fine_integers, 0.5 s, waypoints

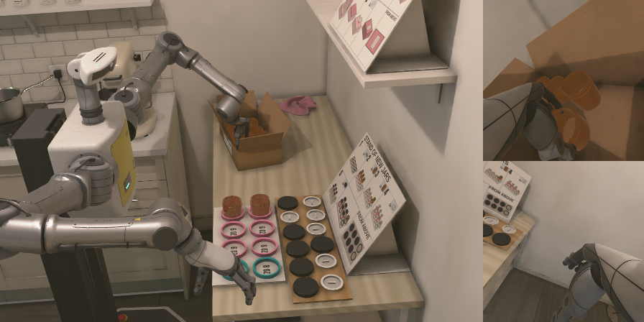R 446 -515 252, 0 0 -100, 99 -17 0, 104, tips 9 -10 133, 25 112 135, 6 113 135, -11 113 131. L 472 563 55, -5 0 -100, -39 -92 2, 41, tips 12 -12 134, 17 -90 135, 7 -47 77, -11 -43 69. Base. Camera 539 -1391 1101, -3 86 -50, 100 1 -5
44647,-51501,25228,-24046,-20205,-9,10370,876,-998,13307,2486,11234,13489,649,11274,13532,-1135,11318,13132,47178,56293,5542,30677,-6191,-793,4068,1219,-1160,13398,1694,-9024,13550,704,-4672,7716,-1064,-4343,6861,0,0,0

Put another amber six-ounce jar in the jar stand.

44633,-51568,25203,-23997,-20165,-50,10370,878,-985,13311,2491,11222,13493,655,11266,13535,-1140,11306,13135,47178,56293,11542,30621,-6161,-707,2568,1523,-5038,12502,2035,-5212,12655,705,-4675,7140,-1062,-4446,6280,13,41,0
